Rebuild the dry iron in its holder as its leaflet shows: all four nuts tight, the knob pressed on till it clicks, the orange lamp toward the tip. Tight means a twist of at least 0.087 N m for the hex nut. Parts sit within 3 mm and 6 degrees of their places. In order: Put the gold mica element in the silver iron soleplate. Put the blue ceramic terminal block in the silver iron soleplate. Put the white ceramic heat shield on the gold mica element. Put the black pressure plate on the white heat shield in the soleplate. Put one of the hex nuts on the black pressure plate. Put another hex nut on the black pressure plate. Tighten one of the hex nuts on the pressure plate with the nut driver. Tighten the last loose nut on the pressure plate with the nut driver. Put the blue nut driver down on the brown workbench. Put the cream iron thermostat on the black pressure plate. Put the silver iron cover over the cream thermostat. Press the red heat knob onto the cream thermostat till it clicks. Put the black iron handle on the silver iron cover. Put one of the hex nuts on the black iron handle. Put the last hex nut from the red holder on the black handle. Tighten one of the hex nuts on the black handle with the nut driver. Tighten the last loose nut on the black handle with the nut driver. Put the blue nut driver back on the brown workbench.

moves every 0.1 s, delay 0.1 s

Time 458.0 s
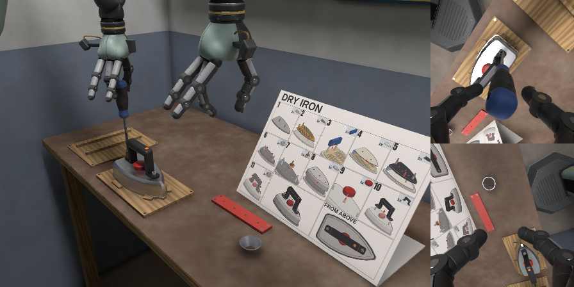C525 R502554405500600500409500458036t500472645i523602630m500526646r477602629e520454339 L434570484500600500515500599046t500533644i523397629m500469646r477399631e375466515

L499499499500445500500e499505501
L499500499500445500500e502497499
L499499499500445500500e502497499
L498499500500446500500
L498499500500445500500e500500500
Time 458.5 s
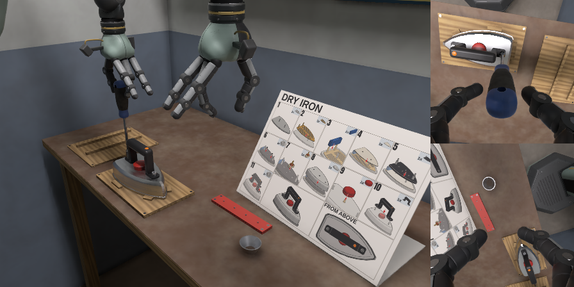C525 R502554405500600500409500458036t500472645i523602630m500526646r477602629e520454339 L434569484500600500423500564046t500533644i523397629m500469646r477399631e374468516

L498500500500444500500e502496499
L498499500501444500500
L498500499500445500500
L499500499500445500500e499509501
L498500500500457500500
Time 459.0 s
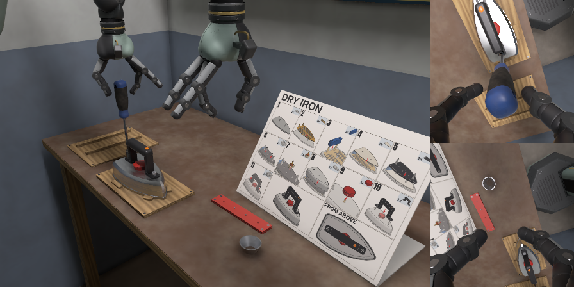C525 R502554405500600500409500458036t500472645i523602630m500526646r477602629e520454340 L434570484500600500406500465046t500533644i523397629m500469646r477399631e374470516

L499499500500480500500
L499499499500495500500
hold
Lt500497500m500503500r500498498
Lt500494500m500506500
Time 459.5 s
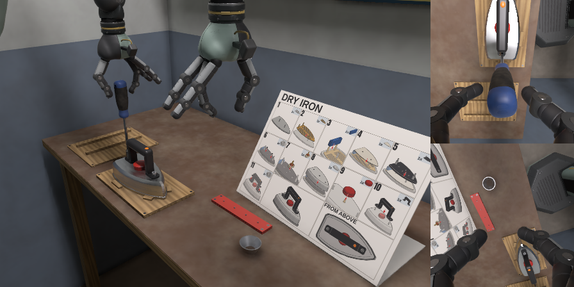C525 R502554405500600500409500458036t500472645i523602630m500526646r477602629e520454339 L434570485500600500420500439046t500533644i523397629m500469646r477399631e374472516

Lt500491500m500509500
Lt500489500m500511500r500498498
Lt500495500m500504500
Lt500493498i500502502m500511497r500499499
Lt500484494i500504504m500526489r500502501
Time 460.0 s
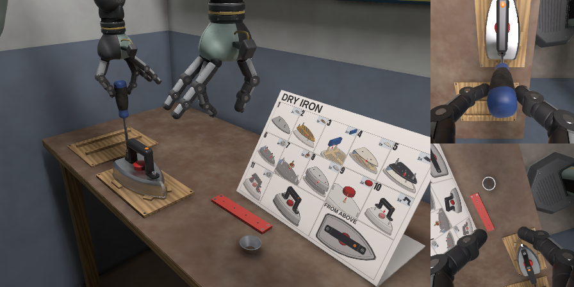C525 R502554405500600500409500458036t500472645i523602630m500526646r477602629e520454339 L434570485500600500420500440027t500523645i523397629m500478646r477400631e374472516

Lt500474488i500506505m500539479r500504504
L498499500500511499500t500473487i500506505m500538478r500506505
L498499500500532499500t500472487i500506505m500539478r500505504
L499499500500546500500i500506505r500505504
L499499500500550500500i500507505r500504503e504489498
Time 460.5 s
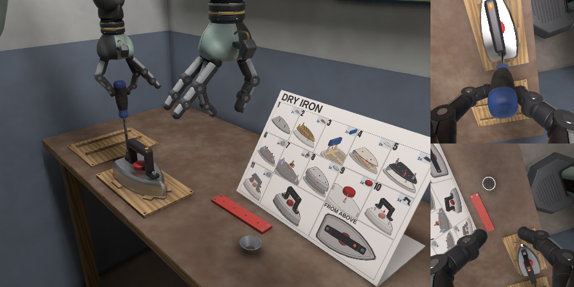C525 R502554405500600500409500458036t500472645i523602630m500526646r477602629e520454339 L434570485500600500405500468023t500522644i523404635m500481645r477407637e373471516

L499499499500550500500r500503502
L499498499500551500500
L498499500500551500500i500504502
L498499501500551500500i500505503r500501501e505490497
L498499500500550500500
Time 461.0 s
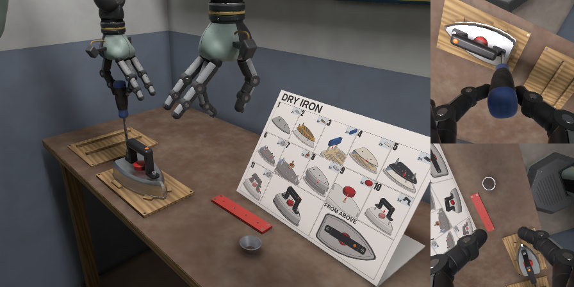C525 R502554405500600500409500458036t500472645i523602630m500526646r477602629e520454339 L434570484500600500419500559023t500521644i523413641m500481645r477411640e375467515

L499499500500550500500i500505503
L499499500500550500500e505490497
L499499500500551500500
L498499500500551500500
L498499500500551499500e504489496
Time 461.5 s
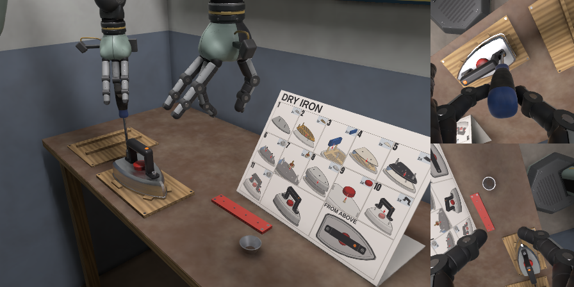C525 R502554405500600500409500458036t500472645i523602630m500526646r477602629e520454340 L434570485500600499502501600023t500521644i523418644m500481645r477413641e377461514

L498499499500551499500
L498499500501551500500
L499499500501539500500
L499499499500518500500
hold
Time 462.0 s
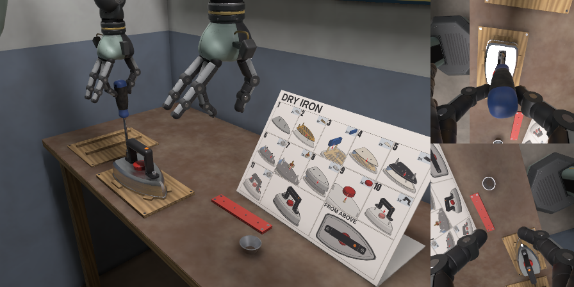C525 R502554405500600500409500458036t500472645i523602630m500526646r477602629e520454339 L434570485500600500575500567023t500521644i523418644m500481645r477413641e379456512

hold
L498499500500519499500e503493497
L498499500500539500500
L499498499500545500500
L499498499500546500500
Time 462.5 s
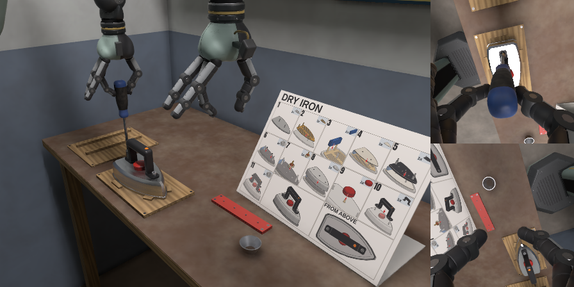C525 R501554405500600500409500458036t500472645i523602630m500526646r477602629e520454340 L434570485499600500594501534023t500521644i523418644m500481646r477413641e380453511

L499499499500547499500e501498499
L498499500500546499500
L498499500500546500500e502498498
L499499499500546500500e500504501
L499498499500546500500
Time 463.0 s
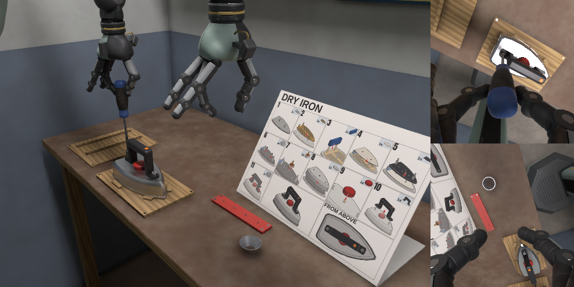C525 R501554405500600500409500458036t500472645i523602630m500526646r477602629e520454339 L434570485499600500586501449023t500521644i523418644m500481646r477413641e381451509

L499499500500543500500
L498499500500527500500
hold
hold
hold
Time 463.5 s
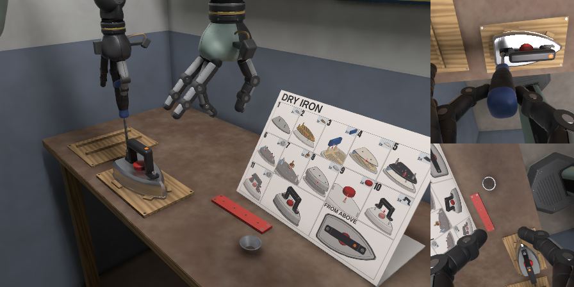C525 R502554405500600500409500458036t500472645i523602630m500526646r477602629e520454339 L434570484499600500552501414023t500521644i523418644m500481646r477413641e382450509

L499499500500522499500e496508504
L499499500500544500500
L498498500500551500500
L498499499500549500500
L498499499500531500500
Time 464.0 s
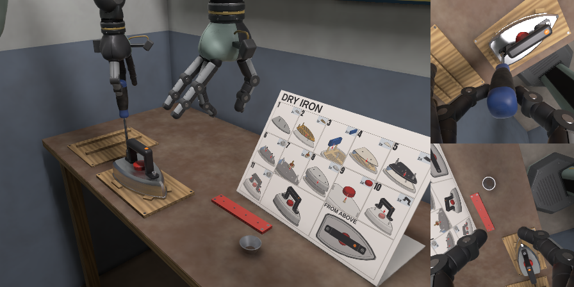C525 R502554405500600500409500458036t500472645i523602630m500526646r477602629e520454339 L434570485500600500494500400023t500521644i523418644m500481646r477413641e382450509

L499498499500512500500
hold
hold
hold
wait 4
L499498500500491500500
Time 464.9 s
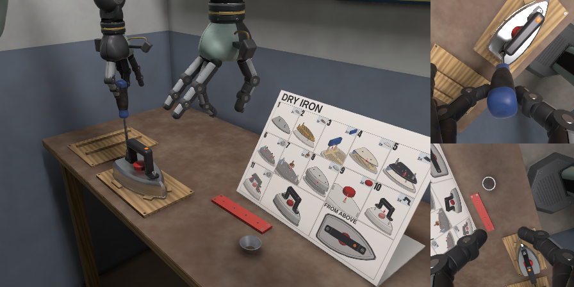C525 R502554405500600500409500458036t500472645i523602630m500526646r477602629e520454339 L434570485500600501477501403023t500521644i523418644m500481646r477413641e383449508

L499497500500483500500
L498496499499488499500
L498496499
L498494500500499500500
L498491500
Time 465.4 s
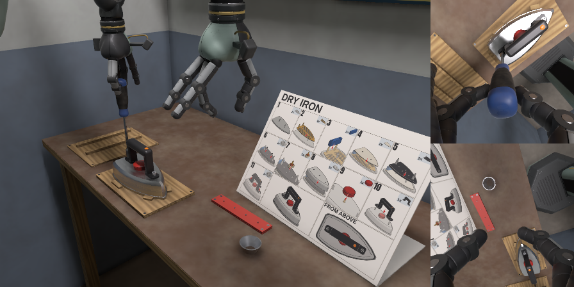C525 R502554405500600500409500458036t500472645i523602630m500526646r477602629e520454339 L434569484500600500493500400023t500521644i523418644m500481646r477413641e381449509

L499484502
L499478505
L499480510
L499487513
L499494510
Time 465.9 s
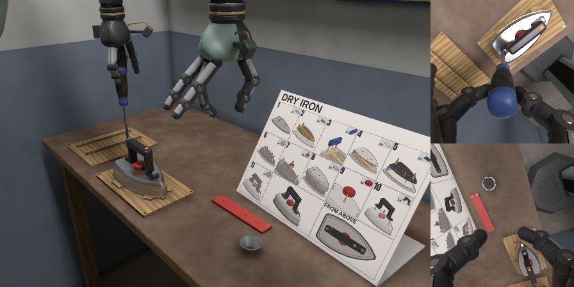C525 R502554405500600500409500458036t500472645i523602630m500526646r477602629e520454339 L434561487500600500493500400023t500521644i523418644m500481646r477413641e378444508

hold
hold
hold
L498498499
hold
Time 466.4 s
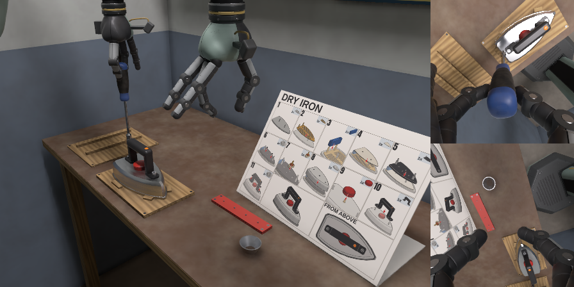C525 R502554405500600500409500458036t500472645i523602630m500526646r477602629e520454339 L434559490500600500493500400023t500521644i523418644m500481646r477413641e376443509

L498493500
L499483500
L501476498500495500500
L505475493500486501500
L508481491501474501500
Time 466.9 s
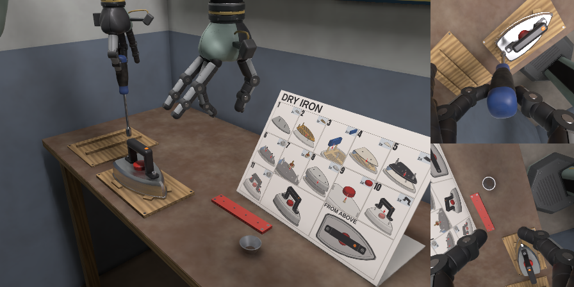C525 R502554405500600500409500458036t500472645i523602630m500526646r477602629e520454339 L435553489500600500496500400023t500521644i523418644m500481646r477413641e375440508

L509490490502461501500e513500495
L510497489502452502500e517505496
L511499487502450502500e519509497
L512499486502451501500e520511496
L512499486503450501500e520510495
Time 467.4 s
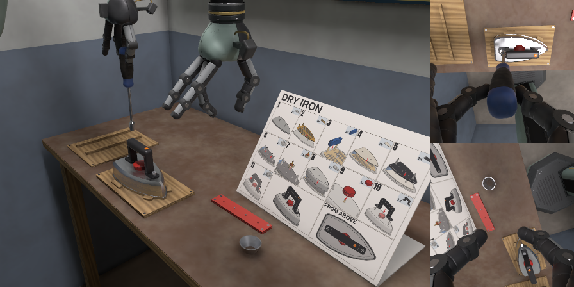C525 R502554405500600500409500458036t500472645i523602630m500526646r477602629e520454339 L440548484496600502564504423023t500521644i523418644m500481646r477413641e381440505

L512499486504450501500
L511499486504450501500
L512499487504451500500e520503489
L512499487505450500500e521499486
L512499487505451501500e521500486
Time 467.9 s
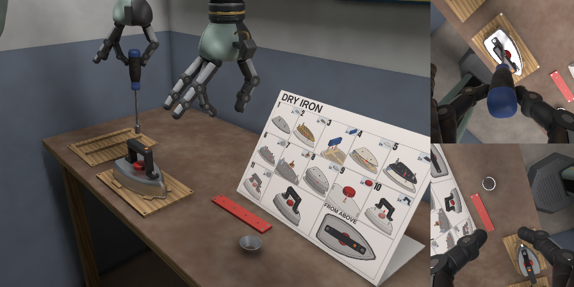C525 R502554405500600500409500458036t500472645i523602630m500526646r477602629e520454339 L448548476492600503599508507023t500521644i523418644m500481646r477413641e392445501

L512500486505450500500e521500485
L512499487506451500500e520499484
L512498487507451500500e520500483
L512498486507451500500e519498481
L512499486507450499500e519499481
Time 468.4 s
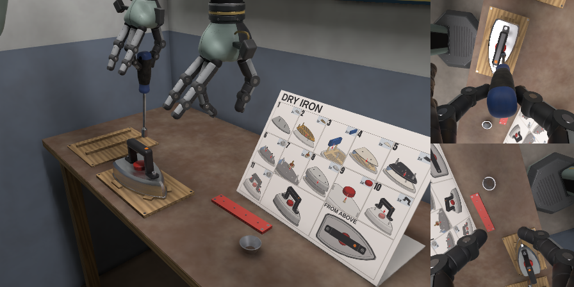C525 R502554405500600500409500458036t500472645i523602630m500526646r477602629e520454340 L455548469488599505553503585023t500521644i523418644m500481646r477413641e402444493

L512499487508451499500e518499481
L511499487508450499500e518503482
L510498488508451499500e516501481
L511499488509452499500e516503481
L511499487510451499500e517504479
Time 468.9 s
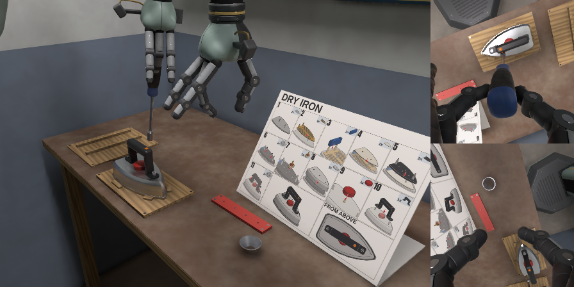C525 R502554405500600500409500458036t500472645i523602630m500526646r477602629e520454340 L462548461484599506463488592023t500521644i523418644m500481646r477413641e411444483

L511499485510451498500e517505479
L511499487510452498500e515504479
L510500488510452498500e515504478
L508507490508461498500e513507482
L505518493505477499500
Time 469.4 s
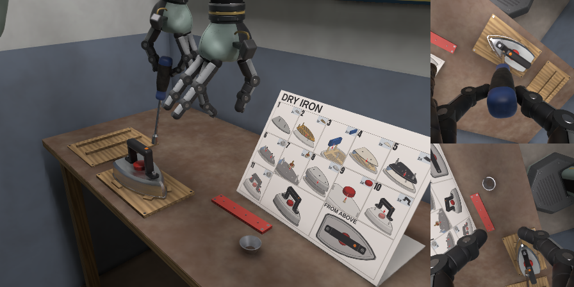C525 R502554405500600500409500458036t500472645i523602630m500526646r477602629e520454340 L469548454480598508405478523023t500521644i523418644m500481646r477413641e419446472

L502527496503490499500
L501531499501497499500
L500529500
L498524499
L498516499
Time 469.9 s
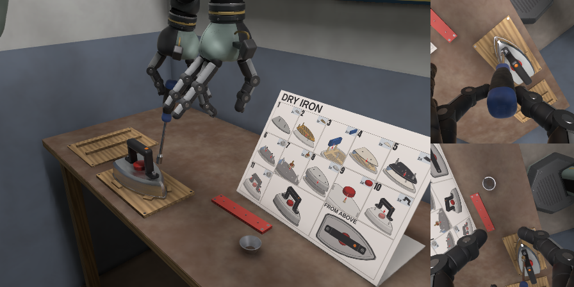C525 R502554405500600500409500458036t500472645i523602630m500526646r477602629e520454340 L472562452479597509402479501023t500521644i523418644m500481646r477413641e424456469

hold
hold
hold
L498499500
hold
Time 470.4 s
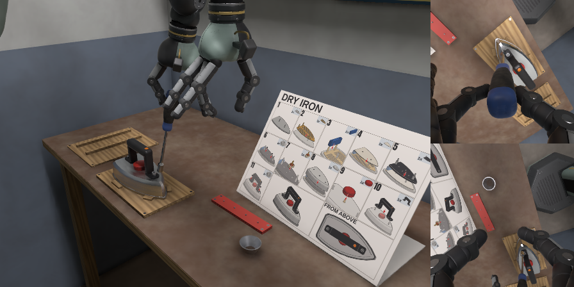C525 R502554405500600500409500458036t500472645i523602630m500526646r477602629e520454340 L472567452479597509402479501023t500521644i523418644m500481646r477413641e425459469

hold
L498500500
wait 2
L498499500
hold
L497499501
L494500502501499501500
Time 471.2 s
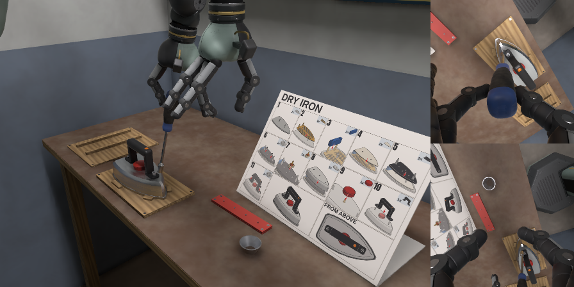C525 R502554405500600500409500458036t500472645i523602630m500526646r477602629e520454340 L472567452479597509402479501023t500521644i523418644m500481646r477413641e425459469

L491501503
L490502502501499500500
L492501502
L494501501
L497501500
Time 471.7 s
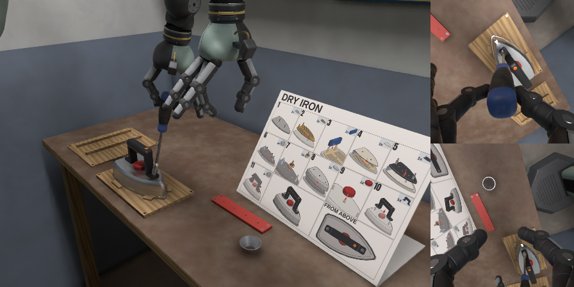C525 R502554405500600500409500458036t500472645i523602630m500526646r477602629e520454340 L468568454479597510402479499023t500521644i523418644m500481646r477413641e424459471

L498501500
L498501500500499500500
L497500501501494500500
L496499501502492499500
L495499501499504500500
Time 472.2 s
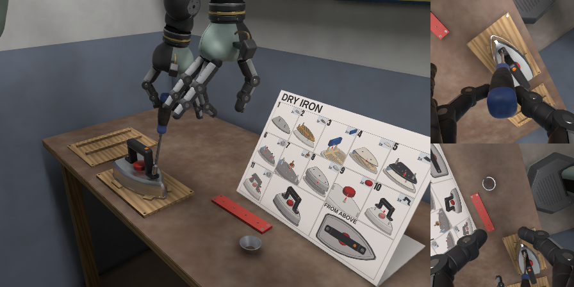C525 R502554405500600500409500458036t500472645i523602630m500526646r477602629e520454340 L468569454478597510402479493023t500521644i523418644m500481646r477413641e424460472

L495498501497515501500
L495498501500503500500
L495499500503487499500
L496499500501492500500
L497499500499505501500
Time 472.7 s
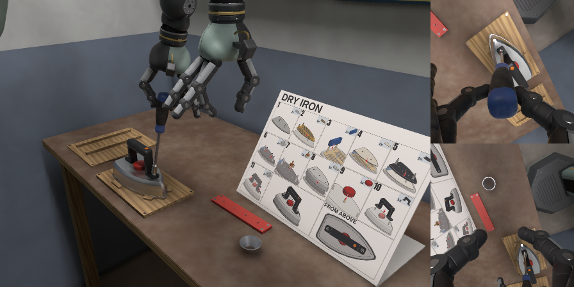C525 R502554405500600500409500458036t500472645i523602630m500526646r477602629e520454340 L466569454479597510402480493023t500521644i523418644m500481646r477413641e423460474

L498499500499506501500
hold
hold
L497500500501494500500
L496500501502490499500
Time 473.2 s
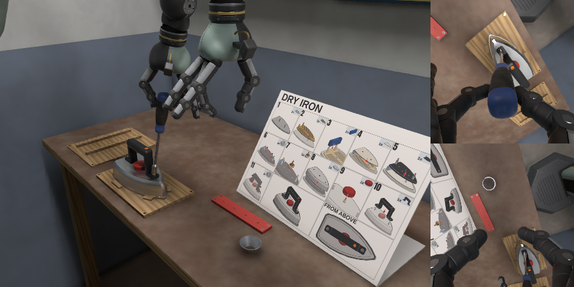C525 R502554405500600500409500458036t500472645i523602630m500526646r477602629e520454340 L466569455479597510402479498023t500521644i523418644m500481646r477413641e423460474

L493499502499504498500
L489499504495518497500
L486499505495506494500
L484498506498489492500
L483498506498491492500e477497528
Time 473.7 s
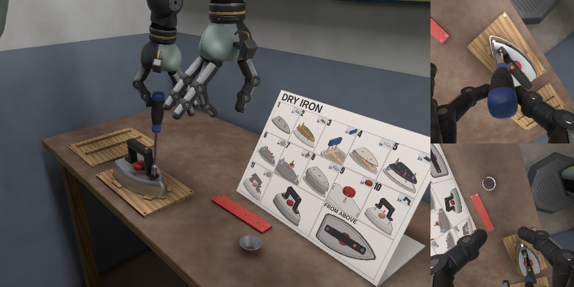C525 R502554405500600500409500458036t500472645i523602630m500526646r477602629e520454340 L462569456487599506401487501023t500521644i523418644m500481646r477413641e417459482

L484498505497502492500e476493525
L485499505497504493500
L488499503497502494500
L493499501
L496499500499500499500
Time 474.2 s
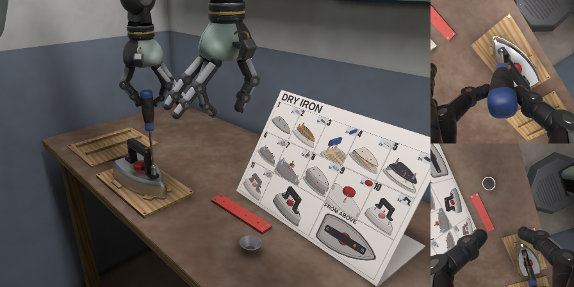C525 R501554405500600500409500458036t500472645i523602630m500526646r477602629e520454339 L456569459501600501400501500023t500521644i523418644m500481646r477413641e405457496

hold
hold
L499499501500521500500
L499499501500543500500e504488493
L499499500500551500500
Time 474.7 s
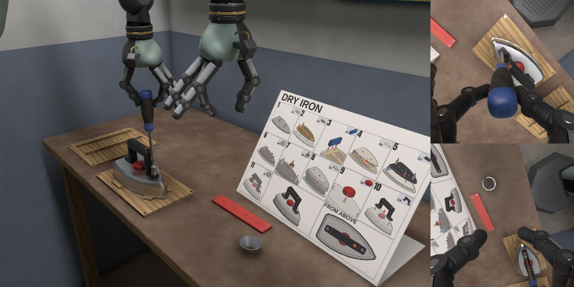C525 R502554405500600500409500458036t500472645i523602630m500526646r477602629e520454340 L456569459501600500403501522023t500521644i523418644m500481646r477413641e404457496

L500499500500551500500
L500499500500551500500e506487489
L500500500500551500500
L499500499500551500500e507487487
L499500500500552500500
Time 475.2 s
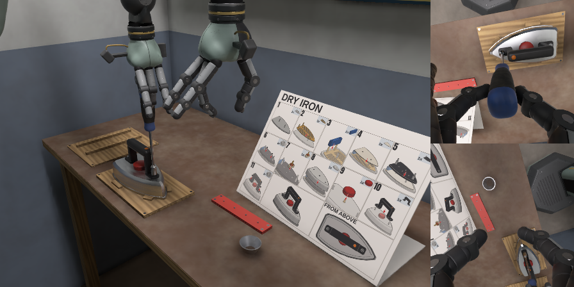C525 R502554405500600500409500458036t500472645i523602630m500526646r477602629e520454340 L456569459500600499464501593023t500521644i523418644m500481646r477413641e406449491

L499499500500551500500
L500499499500551500500e504496494
L500499498500551499500e502502499
L498499499500551499500e502501498
L498499499500551500500e501502500
